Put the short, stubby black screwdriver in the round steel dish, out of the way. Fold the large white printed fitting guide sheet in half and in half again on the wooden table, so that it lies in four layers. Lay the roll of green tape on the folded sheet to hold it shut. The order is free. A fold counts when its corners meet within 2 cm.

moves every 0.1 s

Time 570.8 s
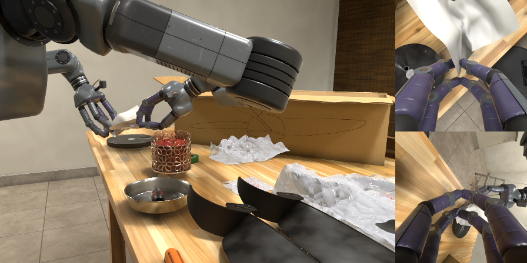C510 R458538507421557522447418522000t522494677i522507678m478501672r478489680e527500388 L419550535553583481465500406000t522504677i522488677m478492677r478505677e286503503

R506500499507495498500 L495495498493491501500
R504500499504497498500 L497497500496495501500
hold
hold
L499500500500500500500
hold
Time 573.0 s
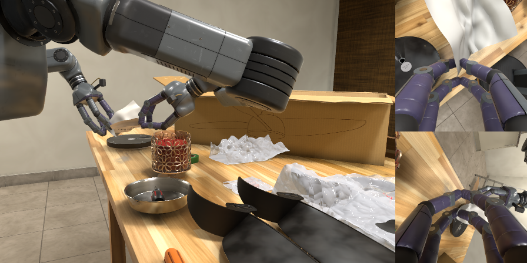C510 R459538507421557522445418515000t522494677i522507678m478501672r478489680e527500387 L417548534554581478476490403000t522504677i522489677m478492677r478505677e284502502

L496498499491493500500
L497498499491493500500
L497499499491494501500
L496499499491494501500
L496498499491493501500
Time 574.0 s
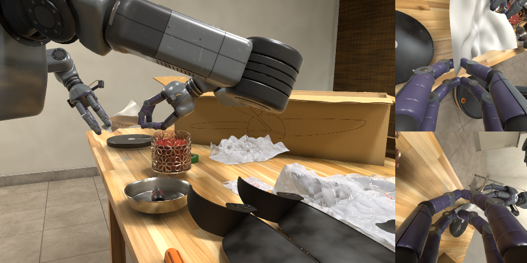C510 R459538507421557522445418515000t522494677i522507678m478501672r478489680e527501387 L415547532558573465499457409000t522505677i522489677m478492677r478505677e283502501

L497498500491495502500i500534481m500532481
L497499501495496501500
L497499502498498500500
R501500499 L498499501
hold
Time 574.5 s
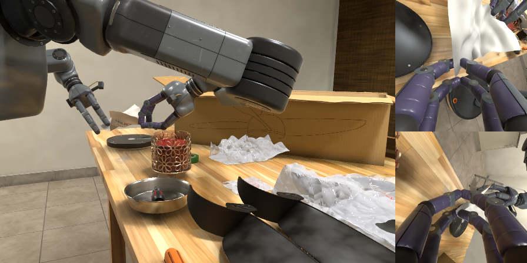C510 R459538507421557522445418515000t522494677i522507678m478501672r478489680e527501387 L414546532559571462504450414000t522504677i522489677m478492677r478505677e283502501

hold
hold
hold
hold
hold
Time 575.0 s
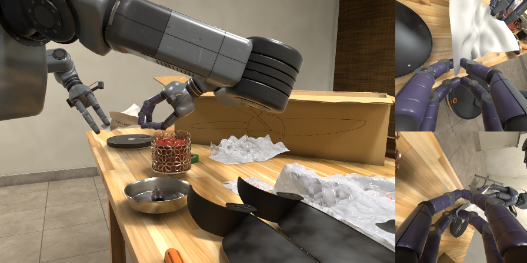C510 R459538507421557522445418515000t522494677i522507678m478501672r478489680e527501387 L414546532559571462504450414000t522504677i522489677m478492677r478505677e283502501

hold
hold
hold
hold
hold
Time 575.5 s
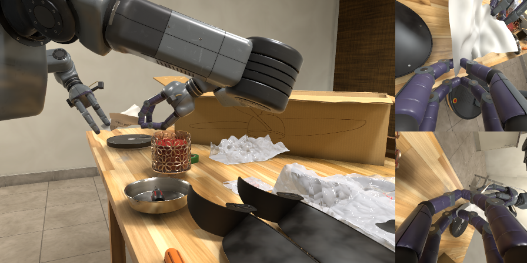C510 R459539507421557522445418515000t522494677i522507678m478501672r478489680e527501387 L414546532559571462504450414000t522504677i522489677m478492677r478505677e283502501

hold
hold
hold
hold
L497500501
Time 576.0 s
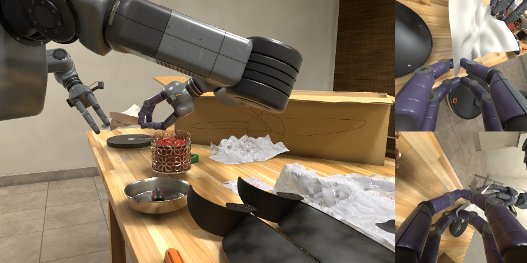C510 R459538507421557522445418515000t522494677i522507678m478501672r478489680e527500387 L414546532559571462504450414000t522504677i522489677m478492677r478505677e283502501

L496500502
L496500503
L496500503
L496500503
L495499503
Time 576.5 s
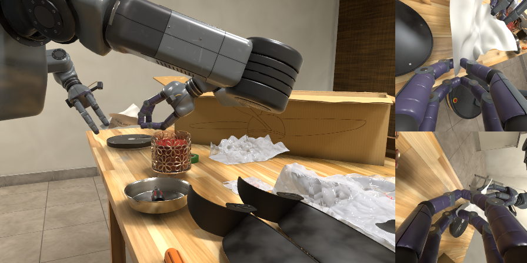C510 R459538507421557522445418515000t522494677i522507678m478501672r478489680e527501387 L413546532559571462504450414000t522504677i522489677m478492677r478505677e282502500

L495499503
L495500504
hold
Rm500478489
Rr500531482
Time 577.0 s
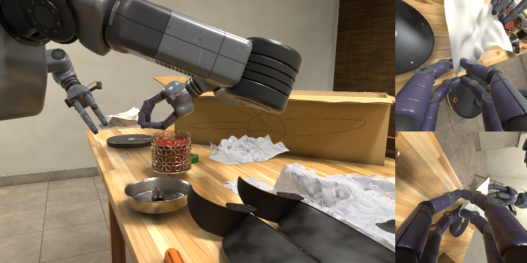C510 R459538507421557522445418515000t523494677i522507678m478506675r478492679e527501387 L412546533559571462504450414000t522504677i522489678m478492677r478505677e282501500

hold
Rm500475487
hold
hold
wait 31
R502504502498500499500 L499503497497496502500
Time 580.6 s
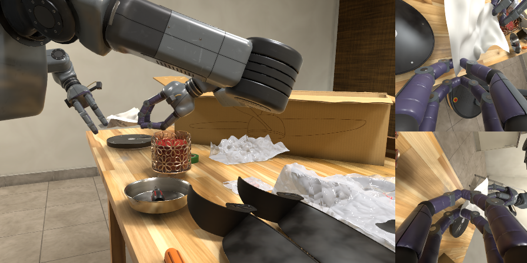C510 R459539507421558522445418515000t523494677i522507678m478507676r478493678e527501387 L412546533559571462505449414000t522504677i522489678m478492677r478505677e282501500

R502508505497500497500 L499507493494492503500
R501509506497500496500 L498509493493491503500
R500508506497500496500 L497509493492492503500t500477487
R499508505496500496500 L495508492492492503500
R499509505496500496500 L495508492492492503500
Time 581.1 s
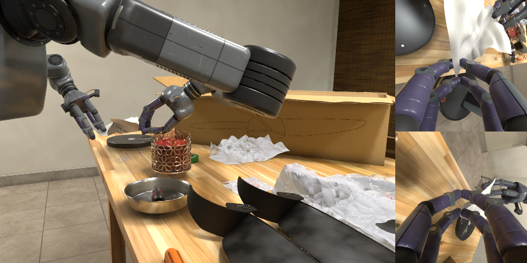C510 R459544510425564517439423520000t523494677i522507678m478507676r478493678e526503393 L411551528561569461521439424000t522504677i522489677m478492677r478505677e279501498

R499509506497500496500 L496508492492492503500
R499510506497500496500 L497508493492492503500
R499509506497500496500 L498508493492492503500
R499509505497500497500 L498508492492492503500
R499509505497500496500 L498508492492492503500
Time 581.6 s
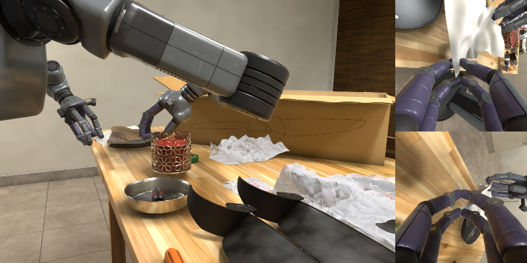C510 R459550513429570513434429524000t523494677i522507678m478507676r478493678e525506400 L410555524563567460535430438000t522504677i522489677m478492677r478505677e276500495

R498509506497500496500 L498508493492492503500
R499509506497500496500 L498508493492493503500
R499508505497500496500i500471484r500529483 L498507493493493503500
R500505503t500512493i500479489m500483491r500521488 L499504496496496502500
Rt500499497i500496495m500498497r500504494
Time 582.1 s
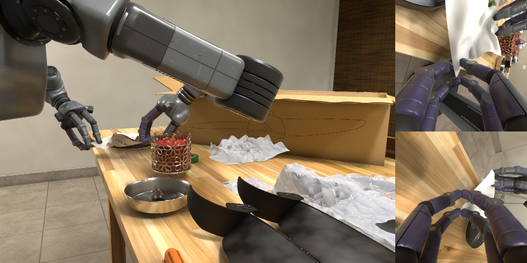C510 R458554515433574509430434527000t522493676i522507678m478507676r478492678e524507405 L409559521564565459545425451000t522504677i522489677m478492677r478505677e274500494

Rt500491499i500508498m500508500r500493497
Rt500491500i500510499m500510501r500491498
Rm500510501r500490500
Rm500505501r500494501
Rm500501500r500499500 L500500499
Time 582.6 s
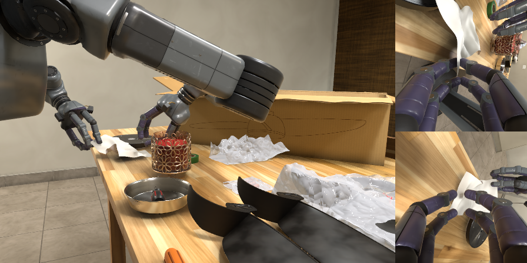C510 R458554515433574509430434527013t522484676i522516676m478518676r478482676e524507405 L409559521564565459545425451000t522504677i522489677m478492677r478505677e274500494

Rt500497500i500504500m500502500r500498500
hold
hold
Rt500499500
R500499500t500496500i500503500m500503500r500497500
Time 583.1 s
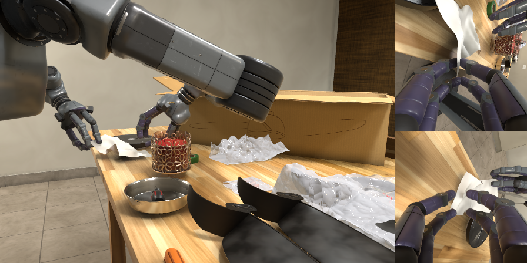C510 R458554515433574509430434527020t522481676i522520676m478520676r478480676e524507405 L409559521564565459545425451000t522504677i522489677m478492677r478505677e274500493

R503494499i500503500m500503500r500497500
R507488499t500496500i500504500m500504500r500496500
R510482499t500497500i500503500m500503500r500497500
R511480498
R507487499
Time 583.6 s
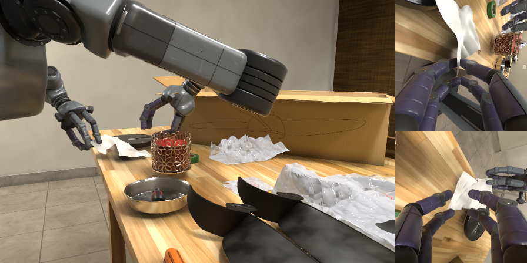C510 R463546515434574510430434527029t522475676i522524676m478524676r478476676e525504404 L409559521564565459545425451000t522504677i522489677m478492677r478505677e274500493

R502496499m500501500r500499500
hold
R500500500
R499499500500500499500t500504500i500496500m500495500r500504500 L500500500499499500500
R498498501500500495500t500505500i500495500r500505500 L499503497498497499500
R497497501499500491500t500505500i500495500m500495500r500505500 L498507494496496498500
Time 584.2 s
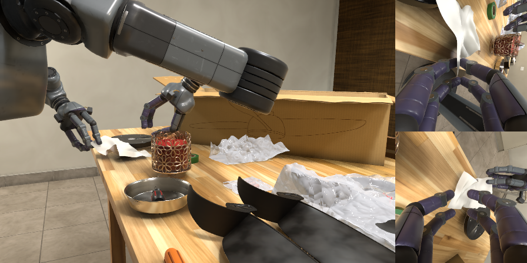C510 R462545515437577509427437527022t522479676i522521676m478521676r478479676e526503405 L409560520566563459545424454000t522504677i522489677m478492677r478505677e274499493

R497497501499500489500t500505500i500495500m500494500r500505500 L498509492495496498500
R497498501499500488500t500505500i500495500m500495500r500505500 L498508493495496498500
R497500501499500488500t500505500i500495500m500494500r500505500 L498508492495496498500
R497501501499501488500t500505500i500495500m500494500r500505500 L498508493495496497500
R496502501499501489500t500505500i500495500m500494500r500505500 L498509493495496497500
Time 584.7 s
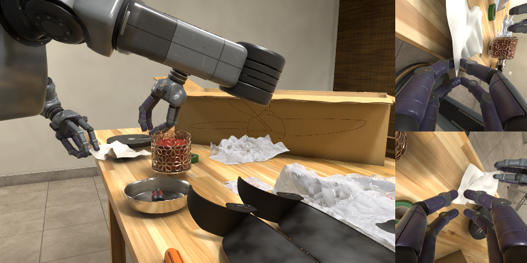C510 R461545515456589508415456529008t522487676i522514676m478513676r478486676e526500410 L408564516572556459545418465000t522504677i522489677m478492677r478505677e271499490

R496503501499500489500t500505500i500495500m500494500r500505500 L498508493495496498500
R496505501499500488500t500505500i500494500m500494500r500505500 L498508492495496498500
R497506500499500488500t500505500i500494500r500505500 L498508492495496498500
R496507501499500489500t500501500i500498500m500499500r500502500 L498508493495496497500
R497508501499500489500t500505498i500492497m500492497r500508497 L498507494496497497500
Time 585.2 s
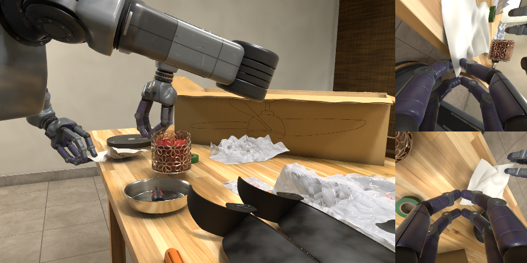C510 R460549516476597507408475530000t522492676i522509677m478508677r478491676e525499418 L407569512577549460543413477000t522503676i522489677m478492677r478505677e269499487

R498505500500500493500i500494497m500493497r500506497 L499505496498498499500
Ri500493497m500493497r500506497 L500502499499499500500
Ri500494498r500505498
hold
hold
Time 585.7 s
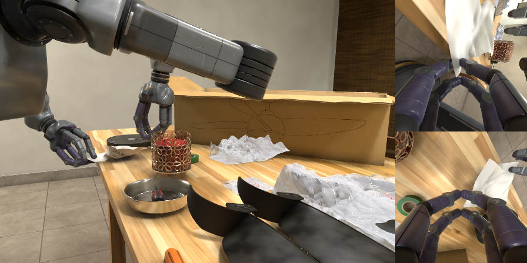C510 R460550516480598507407479530000t522492676i522508676m478507676r478491676e524498419 L407569511578548460543412478000t522503676i522489677m478492677r478505677e269499486

Rt500503499i500495498m500495498r500505498
hold
R500500500
Rt500503498
Ri500496498r500504498
R498500500500502501500t500501498i500497498m500497498r500503498 L499500500
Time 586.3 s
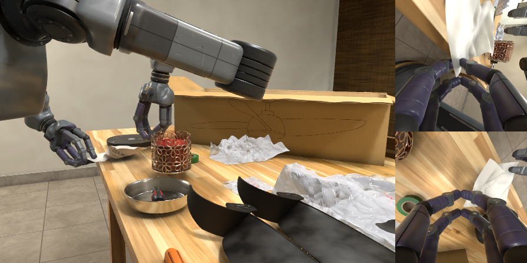C510 R460550516480598507407479530000t522492676i522508676m478507676r478491676e524498419 L407569511578548460543412478000t522503676i522489677m478492677r478505677e269499486

R492500498501505504500t500491500i500508500m500508500r500493500 L496500502
R488500497502508507500t500482500i500522500m500523500r500479500 L494499504
R487501497502510508500t500476500i500527500m500528500r500474500 L493499504
R486500497502510508500t500481500r500479500 L493500504
R486501497502509508500r500489500 L493500504
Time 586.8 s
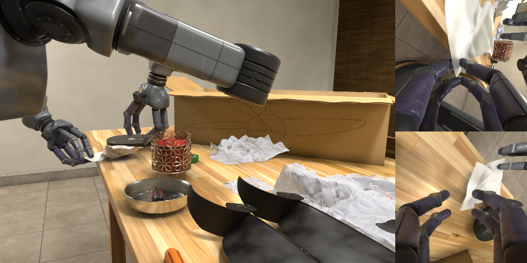C510 R452550515469594514417466544047t522467676i522533676m478533676r478466676e525500415 L404569513578548460543412478000t522503676i522489677m478492677r478505677e268497486

R487501497503509508500 L493500504
R487501497503509508500m500501500r500499500 L493500504
R487500497502510508500r500501500 L494500505
R486500497502510508500i500499500m500499500 L494500505
R486501497502509508500 L494500504
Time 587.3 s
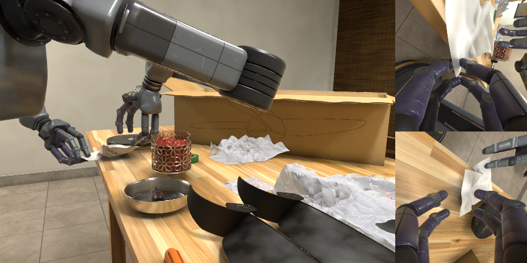C510 R445551514459588525432453556051t522465676i522535676m478535676r478465676e526502407 L400569516578548460543412478000t522503676i522489677m478492677r478505677e267496485

R486501497503509508500
R486500497503509508500
R487500496502509508500
R489501497502508507500
R494501499
